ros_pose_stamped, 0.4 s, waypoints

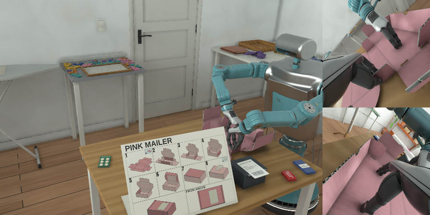R 569 -8 15, 1 2 -100, 11 99 2, 96, tips 16 -9 122, 21 106 124, 4 107 125. L 693 124 44, 3 0 -100, -5 100 0, 0, tips 15 -38 124, 22 -50 126, 4 -51 125. Base. Camera 1643 997 801, -47 -78 -41, -86 51 1
right_pose: {position: {x: 0.5692, y: -0.0076, z: 0.0152}, orientation: {x: 0.057, y: 0.998, z: 0.012, w: 0.005}}
right_gripper: {position: 0.0960}
right_thumb: {thumb_x: 0.0156, thumb_y: -0.0093, thumb_z: 0.1222}
right_index: {index_x: 0.0210, index_y: 0.1060, index_z: 0.1240}
right_middle: {middle_x: 0.0042, middle_y: 0.1066, middle_z: 0.1251}
left_pose: {position: {x: 0.6930, y: 0.1236, z: 0.0436}, orientation: {x: -0.026, y: 1.000, z: 0.002, w: 0.017}}
left_gripper: {position: 0.0000}
left_thumb: {thumb_x: 0.0150, thumb_y: -0.0380, thumb_z: 0.1241}
left_index: {index_x: 0.0220, index_y: -0.0500, index_z: 0.1256}
left_middle: {middle_x: 0.0042, middle_y: -0.0507, middle_z: 0.1248}
base: {forward: 0.0000, left: 0.0000, turn_left: 0.000}

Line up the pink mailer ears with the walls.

right_pose: {position: {x: 0.5673, y: -0.0087, z: 0.0057}, orientation: {x: 0.054, y: 0.999, z: 0.002, w: -0.001}}
right_thumb: {thumb_x: 0.0156, thumb_y: -0.0077, thumb_z: 0.1230}
right_middle: {middle_x: 0.0052, middle_y: 0.1056, middle_z: 0.1257}
left_pose: {position: {x: 0.6781, y: 0.1234, z: 0.0574}, orientation: {x: -0.027, y: 0.992, z: 0.004, w: 0.127}}
left_thumb: {thumb_x: 0.0182, thumb_y: -0.0646, thumb_z: 0.1121}
left_index: {index_x: 0.0185, index_y: -0.0308, index_z: 0.1165}
left_middle: {middle_x: 0.0043, middle_y: -0.0426, middle_z: 0.1207}
base: {forward: -0.0001, left: 0.0000, turn_left: 0.000}
